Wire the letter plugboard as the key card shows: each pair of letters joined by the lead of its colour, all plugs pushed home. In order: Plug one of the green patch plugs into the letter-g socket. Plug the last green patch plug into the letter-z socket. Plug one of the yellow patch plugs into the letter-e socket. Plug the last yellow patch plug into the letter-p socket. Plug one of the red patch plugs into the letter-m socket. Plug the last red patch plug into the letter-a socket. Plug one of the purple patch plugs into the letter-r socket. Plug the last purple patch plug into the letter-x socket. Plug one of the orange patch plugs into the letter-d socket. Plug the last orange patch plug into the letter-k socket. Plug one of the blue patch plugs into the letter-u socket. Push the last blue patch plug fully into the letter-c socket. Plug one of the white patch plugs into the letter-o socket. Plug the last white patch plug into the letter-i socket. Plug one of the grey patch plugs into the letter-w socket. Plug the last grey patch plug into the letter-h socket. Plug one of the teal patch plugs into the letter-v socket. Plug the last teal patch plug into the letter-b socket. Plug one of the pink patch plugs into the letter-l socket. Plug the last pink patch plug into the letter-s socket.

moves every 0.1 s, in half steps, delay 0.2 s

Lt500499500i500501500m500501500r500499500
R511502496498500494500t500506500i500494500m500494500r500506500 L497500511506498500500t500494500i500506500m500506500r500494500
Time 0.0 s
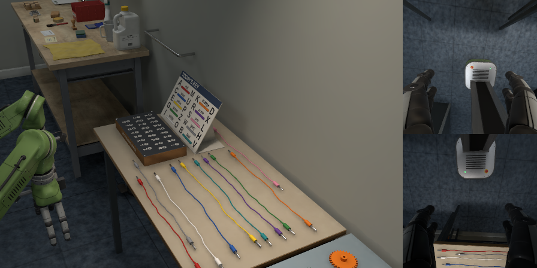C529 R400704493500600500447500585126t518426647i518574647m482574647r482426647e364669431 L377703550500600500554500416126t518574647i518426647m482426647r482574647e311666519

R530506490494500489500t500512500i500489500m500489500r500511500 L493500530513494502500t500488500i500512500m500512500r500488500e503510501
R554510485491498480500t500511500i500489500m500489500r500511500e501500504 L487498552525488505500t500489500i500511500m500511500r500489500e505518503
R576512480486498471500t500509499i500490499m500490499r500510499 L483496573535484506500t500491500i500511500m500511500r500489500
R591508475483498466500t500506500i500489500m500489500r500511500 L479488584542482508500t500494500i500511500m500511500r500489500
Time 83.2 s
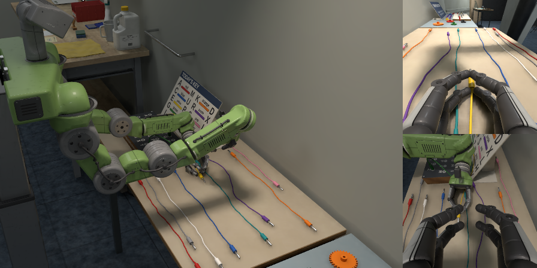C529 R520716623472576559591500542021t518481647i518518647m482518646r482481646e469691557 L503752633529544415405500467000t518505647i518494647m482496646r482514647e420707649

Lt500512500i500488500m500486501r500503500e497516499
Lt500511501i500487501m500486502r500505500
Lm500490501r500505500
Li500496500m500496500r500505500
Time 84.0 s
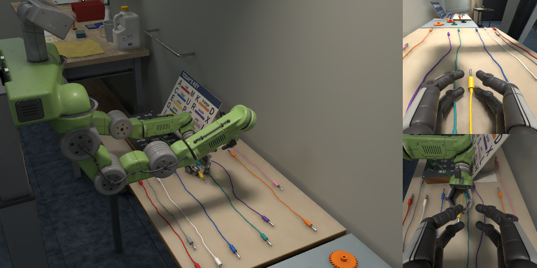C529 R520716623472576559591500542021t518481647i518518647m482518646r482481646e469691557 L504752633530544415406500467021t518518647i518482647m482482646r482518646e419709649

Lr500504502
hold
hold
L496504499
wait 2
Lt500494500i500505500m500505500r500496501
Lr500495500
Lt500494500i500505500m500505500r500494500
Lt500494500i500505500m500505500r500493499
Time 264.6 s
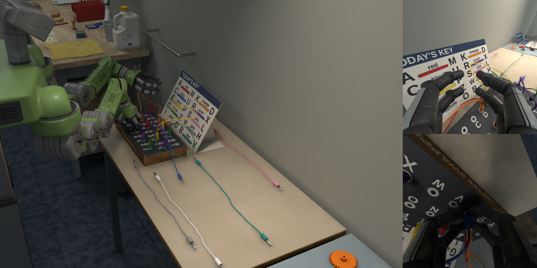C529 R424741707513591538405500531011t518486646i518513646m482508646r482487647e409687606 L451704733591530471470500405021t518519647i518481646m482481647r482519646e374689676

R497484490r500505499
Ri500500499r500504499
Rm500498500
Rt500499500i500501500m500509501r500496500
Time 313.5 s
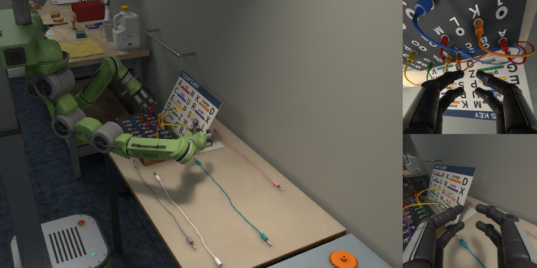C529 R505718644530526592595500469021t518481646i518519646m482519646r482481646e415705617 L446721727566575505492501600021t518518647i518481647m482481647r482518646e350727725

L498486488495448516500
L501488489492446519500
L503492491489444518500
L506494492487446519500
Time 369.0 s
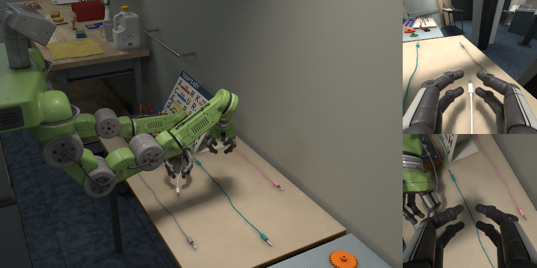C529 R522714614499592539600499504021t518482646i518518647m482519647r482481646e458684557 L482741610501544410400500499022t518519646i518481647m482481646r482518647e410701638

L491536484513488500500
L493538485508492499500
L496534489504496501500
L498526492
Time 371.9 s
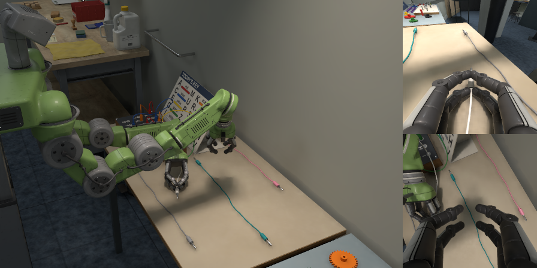C529 R522713614499592539600499504021t518482646i518518647m482519647r482481646e458684557 L481752607508552415400500490000t518507646i518496646m482495646r482512647e404710633

R504464480510518499500 L515462508521508502500
R503458478512520498500 L527454519534510502500
R502466480508516499500 L541452535544512501500
R502478487503510501500 L549462547552514500500
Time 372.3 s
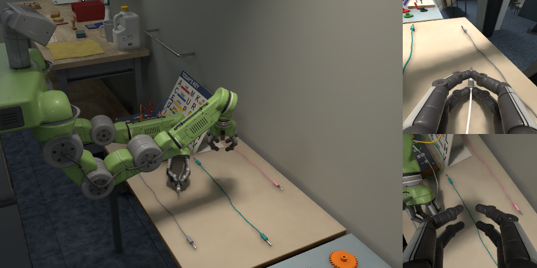C529 R524707610505589545600499491021t518482646i518518647m482519647r482481646e457684553 L485746609503564424400500496000t518507646i518496646m482494646r482511647e409704633

R502488493 L550466560554514500500
L543470564556516497500
L532472567554520493500
L521472567552524492500
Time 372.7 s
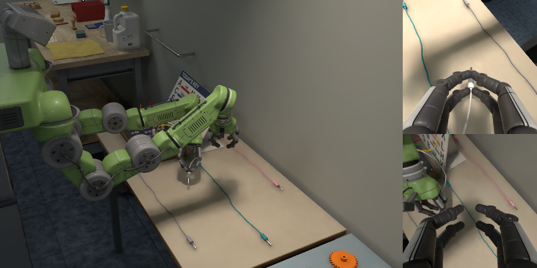C529 R524704608506589546599500487021t518482646i518518647m482519647r482481646e457682552 L495740622496588453400500507000t518507646i518496646m482494646r482511647e422690632

R494498500 L509470568549526491500
L499468570549530489500
L488468569546534485500
L478468568541536485500
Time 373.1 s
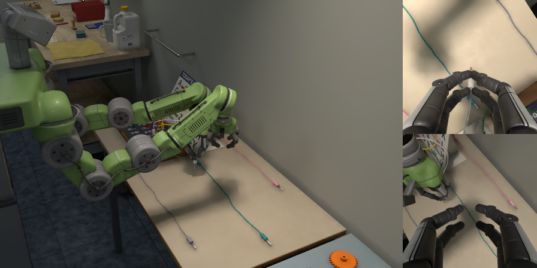C529 R524704608506589546599500487021t518482646i518518647m482519647r482481646e456682552 L498734638497599489404500527000t518507646i518496646m482494646r482511647e426687630

L469466567539538483500e462542493
L460464565536542482500e453550496
L453462563532544481500
L446464561527544481500
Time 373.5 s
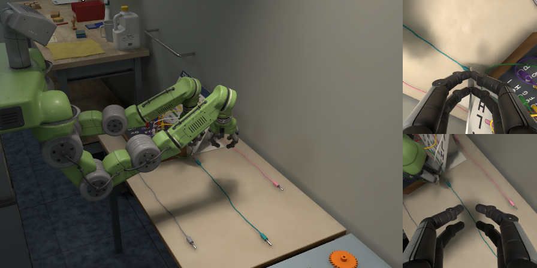C529 R524704608506589546599500487021t518482646i518518647m482519647r482481646e456682552 L493726653511598516415501553000t518507646i518496646m482494646r482511647e417696628

L442466561525546479500
L438474557521546481500
L440482548515542483500
L448494540512536486500
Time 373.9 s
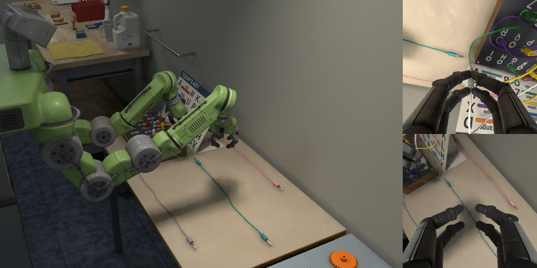C529 R524704608506589546599500487021t518482646i518518647m482519647r482481646e457682552 L482719666534591526438501578000t518507646i518496646m482494646r482511647e404710631

L466510525508524491500
L481520512505514494500
L490516503
hold
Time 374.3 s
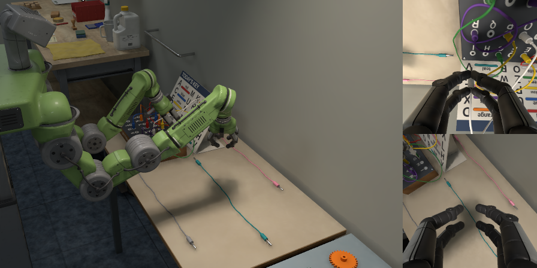C529 R524704609506589546599500487021t518482646i518518647m482519647r482481646e457683552 L475720672546586524455500589000t518507646i518496646m482494646r482511647e395718633

hold
hold
hold
hold
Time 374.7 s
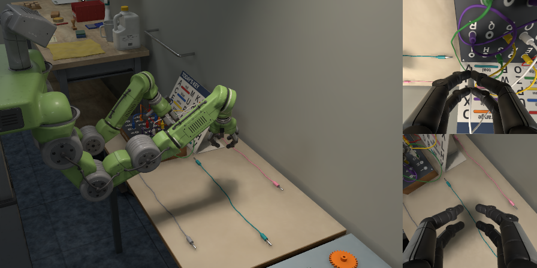C529 R524704609506589546599500487021t518482646i518518647m482519647r482481646e457683552 L475720673546585524455500589000t518507646i518496646m482494646r482511647e394719633

hold
Lt500500499i500506496
Lt500508501i500496500m500513494r500486494
hold
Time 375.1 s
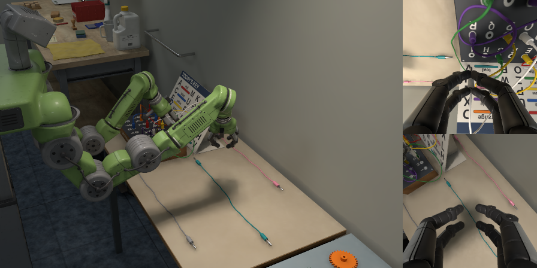C529 R524704609506589546599500487021t518482646i518518647m482519647r482481646e457683552 L475721673546586524455500589000t518509646i518496646m482494646r482511647e394718633

hold
Li500496500
Li500496500
Li500496500m500511495r500489496
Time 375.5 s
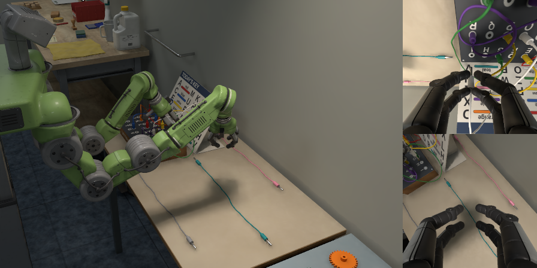C529 R524704609506589546599500487021t518482646i518518647m482519647r482481646e457683552 L475721673546586524455500589006t518515647i518492646m482494647r482511647e394718633

hold
hold
L493516498501500496500
L488532495504500492500
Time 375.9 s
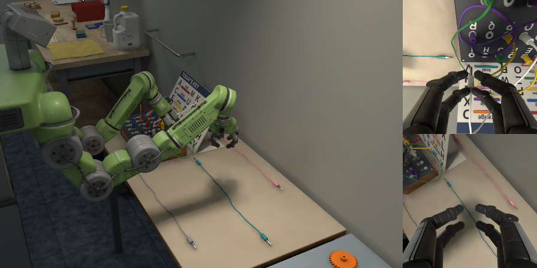C529 R524704609506589546599500487021t518482646i518518647m482519647r482481646e457683552 L475721673546586524455500589010t518515647i518489646m482494647r482511647e394718633

L486536496505500490500
L488532495505500490500
L492528496
L497524497
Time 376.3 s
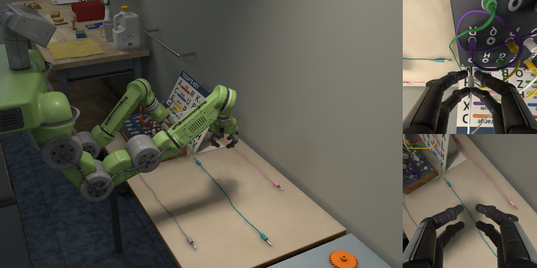C529 R524704609506589546599500487021t518482646i518518647m482519647r482481646e457683552 L473728672551582526455500589010t518515647i518488646m482494647r482511647e387726630

L499520498
L497516499
L497512499
L497510499
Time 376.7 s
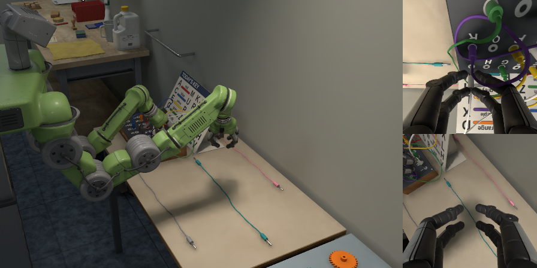C529 R524704609506589546599500487021t518482646i518518647m482519647r482481646e457683552 L473732672552581526455500589010t518515647i518488646m482494647r482511647e385728629

L499506498
hold
L498498501
hold
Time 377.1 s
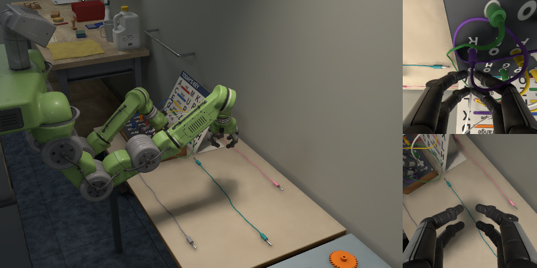C529 R524704609506589546599500487021t518482646i518518647m482519647r482481646e457683552 L473734672552581526455500589010t518515647i518488646m482494647r482511647e384729629

hold
hold
hold
L499508498494500508500
L500520500490500516500
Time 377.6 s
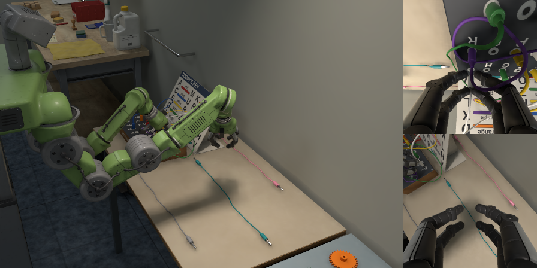C529 R524704609506589546599500487021t518482646i518518647m482519647r482481646e457683552 L472734672552581526455500589010t518515647i518488646m482494647r482511647e384729629

L500528500494500514500
L502532499
L502536499
L503540501497502503500i500497501
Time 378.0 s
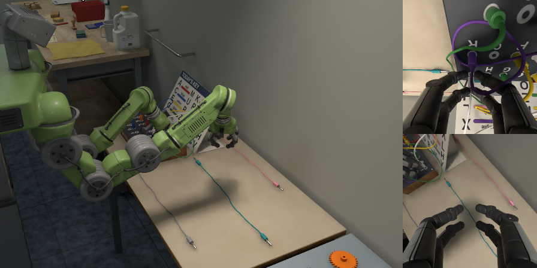C529 R524704608506589546599500487021t518482646i518518647m482519647r482481646e457683552 L473738672546586524455499589011t518515647i518488646m482494646r482511647e387727630

L503532501
L502526499
Li500499500r500493498e502514499
L500524500m500507498
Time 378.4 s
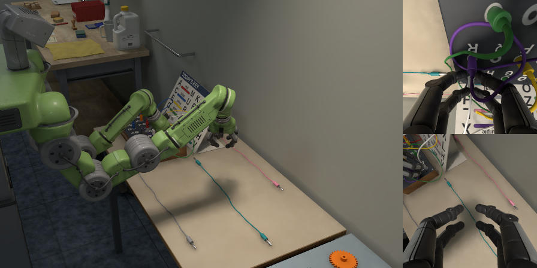C529 R523704608506589546599500487021t518482646i518518647m482519647r482481646e457683552 L473739672546586523455500589013t518515647i518486647m482494646r482512646e386728630

L497510499
L495496497
L495494497
Lr500493498
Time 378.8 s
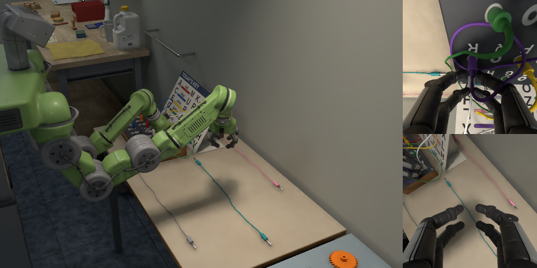C529 R524704609506589546599500487021t518482646i518518647m482519647r482481646e457683552 L473739672545586523455500589013t518515647i518486647m482495646r482512647e387728630

hold
hold
hold
hold
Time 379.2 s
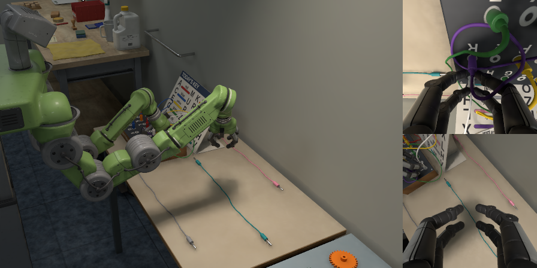C529 R524704609506589546599500487021t518482646i518518647m482519647r482481646e457683552 L472739672545587522455500590013t518515647i518486647m482495647r482512647e387728630

R496500499 L499494498500498500500m500489500r500503500
R490502501502500499500 L497488499500496500500t500504500i500496500m500483500r500508500
R477506507506500498500 L499476496499490503500t500505500m500483500r500509500
R464512512510502499500 L499464496496484508500t500504499m500493500r500505500
R445522519516506497500 L503452497493474511500r500501500
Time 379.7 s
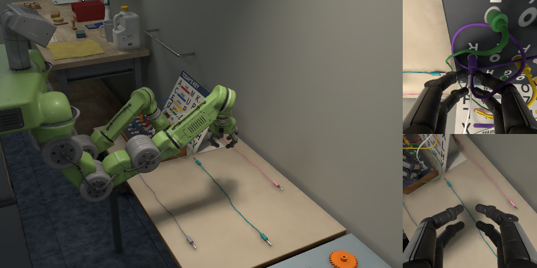C529 R523704609507588547599500487021t518482646i518518647m482519647r482481646e455685551 L472737672544587523453500588017t518517647i518484647m482484646r482516647e388726630

R426534526524510497500e433584481 L511446501492462513500t500499500m500502500r500499500
R411542530530510495500e416600472 L518452503490454514500
R405546530534508495500e403600466 L521462508489450512500
R403546531534504495500 L525472511488448510500
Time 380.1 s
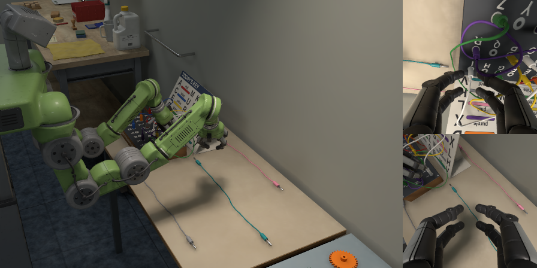C529 R510710614512581558598499481021t518482646i518518647m482519647r482481646e440701547 L474727672531592526435500576021t518519646i518482647m482481646r482519647e399714632

R401544533532500494500 L528478514488446508500
R401542533528494495500 L528482516485448507500e545422517
R401542533526490496500e421558462 L527488519485448505500e545424522
R401540533526484496500e432550463 L526490523486448502500
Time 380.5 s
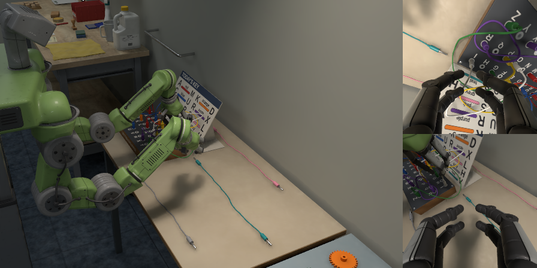C529 R490719622517564575598499478021t518482646i518518647m482519647r482481646e419717539 L479722674513596526411500545021t518518647i518482647m482481646r482519647e410698635

R403540533525478498500 L525494526484448503500
R404534535521472500500 L526490528484448501500
R402536535517468501500 L524492528480448498500
R403534537515464501500 L519492534480448496500
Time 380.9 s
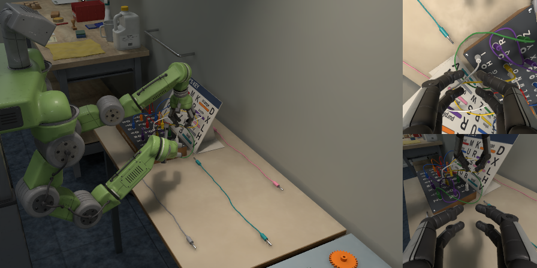C529 R469727629509550586600499490021t518482646i518518647m482519647r482481646e406726531 L485720679500599517400499507021t518518647i518482647m482481646r482519647e419682642

R407536536513460502500e495510497 L515490535479450494500e521454548
R420534532511460501500e507512510 L512488538478452490500e513464548
R433536526507464502500 L510486539477452488500
R457532516505474503500 L504484539477452486500
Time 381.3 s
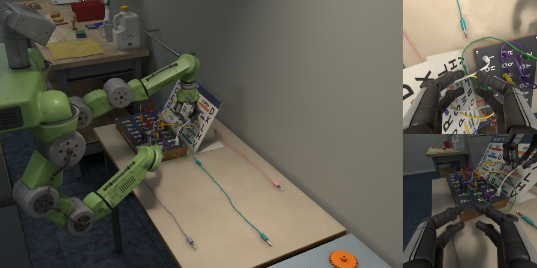C529 R448734637485541590599500517021t518482646i518518647m482519647r482481646e403729530 L489718686499600501405499470021t518518647i518482647m482481646r482519647e423670652

R475526508503482501500 L496480541478452484500
R490514501 L489476543477454480500
R496504499 L482470543476456476500
L474464544476458472500
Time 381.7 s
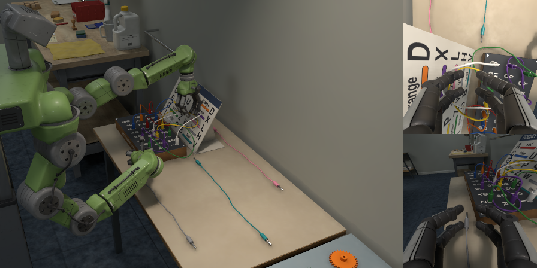C529 R439740641470538587594500533021t518482646i518518647m482519647r482481646e405730531 L491715695511598485422500438021t518518647i518482647m482481646r482519647e420664661

L466458544476462470500
L455452544477464467500
L444448543478468465500
L434442542479472460500
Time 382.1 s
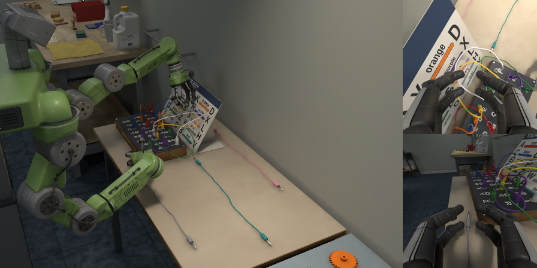C529 R439741641469538587594500533021t518482646i518518647m482519647r482481646e405730531 L486707704537590475444500417021t518518647i518482647m482481646r482519647e406666667

L427436540479474460500
L421434536481480460500
L418436532485484461500
L415440531487486464500
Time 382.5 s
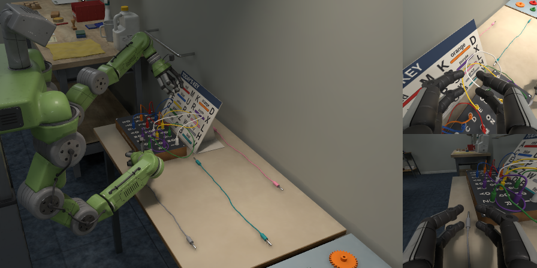C529 R439741641469538587594500533021t518482646i518518647m482519647r482481646e405730532 L472693714566571474464500407021t518518647i518482647m482481646r482519647e388671667

L414440527489488466500
L411444524490490470500
L411448522493490471500
L418456520495490477500
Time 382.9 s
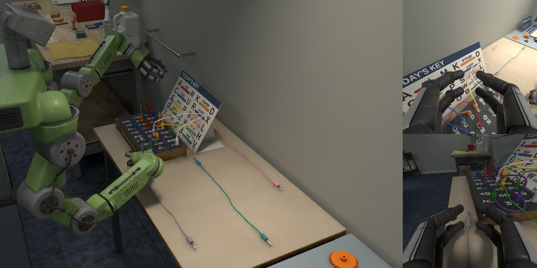C529 R439741641469538587594500533021t518482646i518518647m482519647r482481646e405730532 L454679721585548478474500403021t518518647i518482647m482481646r482519647e374674666

L431466515496490482500
L449476510496492489500
L466486506498494492500
L484494501
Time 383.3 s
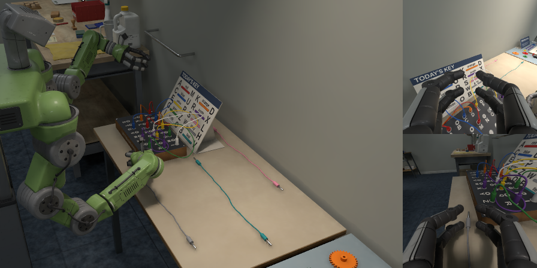C529 R439741641469538587594500533021t518482646i518518647m482519647r482481646e405730532 L438671726593533484483500402021t518518647i518482647m482481646r482519647e365675664

hold
hold
hold
hold
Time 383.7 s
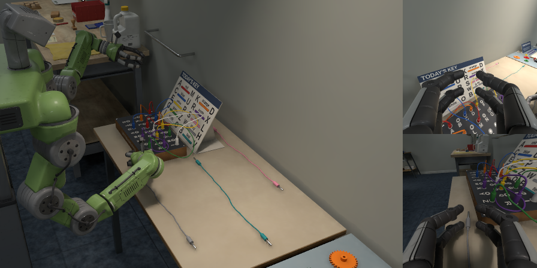C529 R439741641469538587594500533021t518482646i518518647m482519647r482481646e405730532 L435669726594531485484500401021t518518647i518482647m482481646r482519647e364675664

hold
R501500497 L501496496
Le502554518
Le502554518
R499498496 L499498496e502554518
Le502554518
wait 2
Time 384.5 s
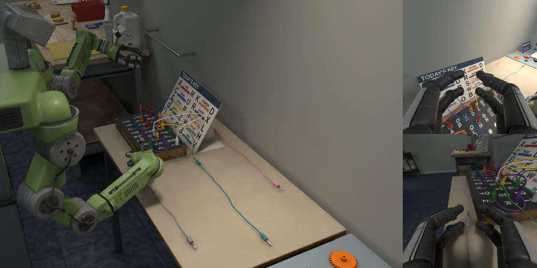C529 R439741641469538587594500533021t518482646i518518647m482519647r482481646e405730532 L435669726594531485484500401021t518518647i518482647m482481646r482519647e364675664

R492512502
R486528509502502499500 L499498496
R487538511
R488540510501502502500
R492534507
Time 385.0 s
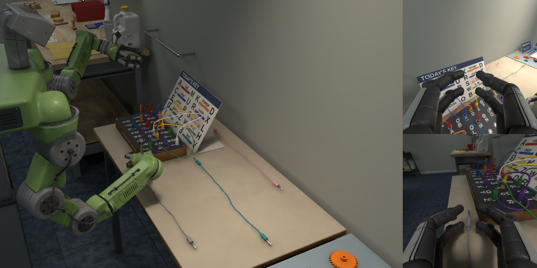C529 R438745642470538588595500532021t518482646i518518647m482519647r482481646e404731531 L435669726594531485484500401021t518518647i518482647m482481646r482519647e364675664

R495526504500502500500
R498520501
R497516499
Ri500503501
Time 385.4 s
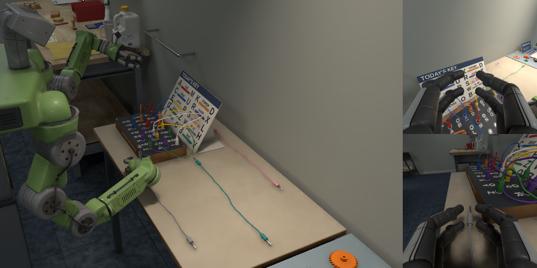C529 R436751644471537588595500531018t518482646i518516646m482519647r482481646e404733531 L435669726594531485484500401021t518518647i518482647m482481646r482519647e364675664

Ri500504501
hold
Ri500505501
Rt500502500i500500501m500496500r500502500
Rt500504500i500497501m500494500r500504500
Rt500504500r500505500
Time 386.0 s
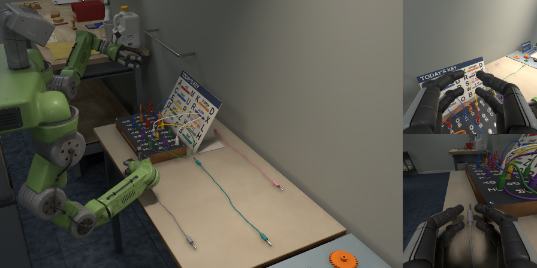C529 R436753644471537588595500531017t518483646i518516646m482518647r482482646e404733530 L435669726594531485484500401021t518518647i518482647m482481646r482519647e364675664

Rt500504500i500495500m500493499r500505500
R497504499t500504500i500494500m500493499r500505500
Rt500504500i500494500m500493499r500505500
Rt500504500i500494500m500494499r500505500
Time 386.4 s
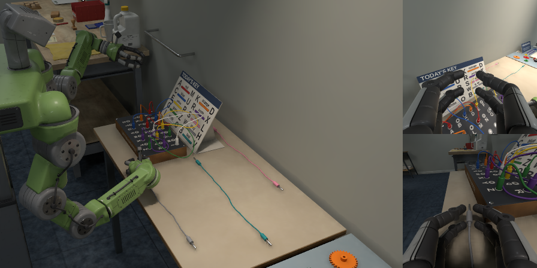C529 R437753644471537588595500531008t518488646i518511647m482514647r482487647e404733531 L435669726594531485484500401021t518518647i518482647m482481646r482519647e364675664

Rt500504500i500494499m500494499r500505500
Rt500504501i500496500m500494500r500505500
Rt500504501m500499500r500501500
Rt500502499i500496498m500495498r500505498
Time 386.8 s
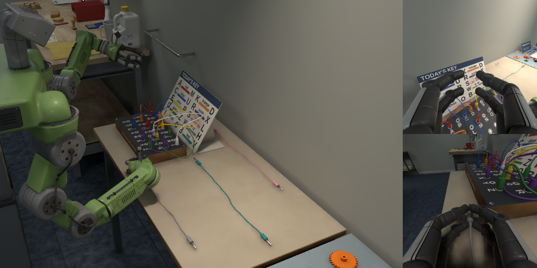C529 R437752644471537588595500531000t518492647i518506647m482511648r482491647e404733531 L435669726594531485484500401021t518518647i518482647m482481646r482519647e364675664

Rt500506496i500488494m500488494r500512494
Rt500511493i500481489m500481490r500519490
Rt500515492i500477488m500476488r500523488
Ri500478488
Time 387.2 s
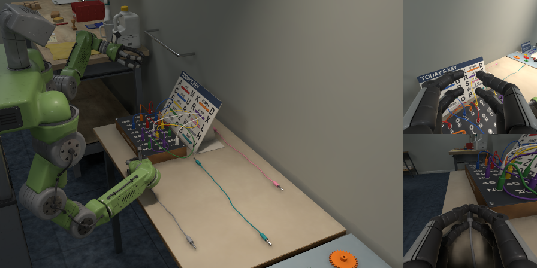C529 R437753644471537588595500531000t518493646i518504646m482510647r482492646e404733531 L435669726594531485484500401021t518518647i518482647m482481646r482519647e364675664

hold
hold
hold
hold
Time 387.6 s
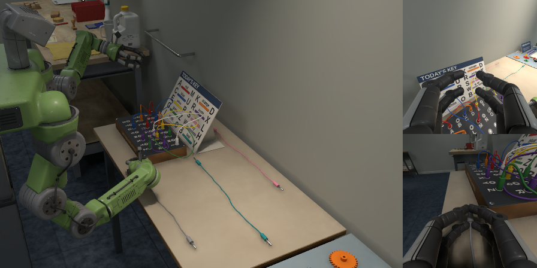C529 R437753644471537588595500531000t518494646i518504646m482509647r482493646e404733531 L435669726594531485484500401021t518518647i518482647m482481646r482519647e364675664

hold
hold
hold
hold
hold
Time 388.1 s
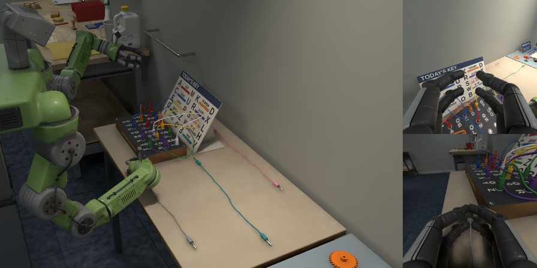C529 R437753644471537588595500531000t518494646i518504646m482509647r482493646e404733531 L435669726594531485484500401021t518518647i518482647m482481646r482519647e364675664

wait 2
R501496489497496499500
R505488477493492498500
R511472463486486494500
R512456452478478490500
R507448456470470486500
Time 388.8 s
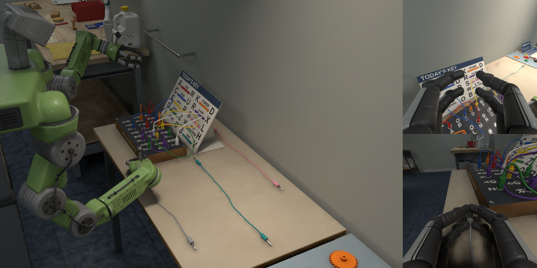C529 R437751641468541586594500535000t518494646i518504646m482509647r482493646e405731531 L435669726594531485484500401021t518518647i518482647m482481646r482519647e364675664

R504446465467464481500
R496448487466462477500
R488450510465462475500
R482450531466462473500
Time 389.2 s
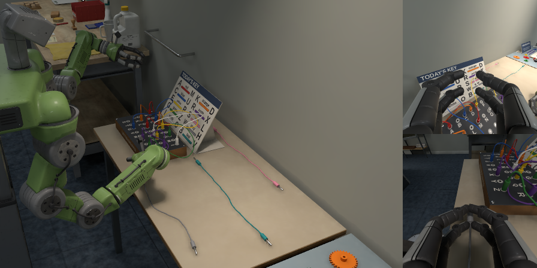C529 R438741632457561567584499555000t518494646i518504646m482509647r482493646e414723540 L435669726594531485484500401021t518518647i518482647m482481646r482519647e364675664

R480452544470462472500
R478456557474464471500
R477456566475464468500
R479456572479464467500
